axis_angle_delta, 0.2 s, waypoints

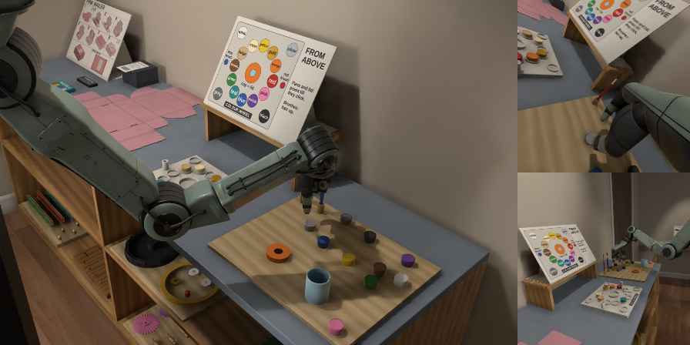R 619 302 99, 0 4 -100, 15 99 4, 22, tips 19 28 148, 20 85 150, 8 52 89, -13 48 79. Base. Camera 554 -799 831, -5 86 -51, 100 7 2

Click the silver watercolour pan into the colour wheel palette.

position: 0.9 -0.3 -1.6; rotation: -0.54 -0.61 0.58 0.9; gripper: 2.2; thumb: 0.0 0.0 0.0; index: 0.0 -0.1 0.0; middle: 0.0 0.0 0.0; ring: 0.0 0.0 0.0
base: 0.0 0.0 0.0
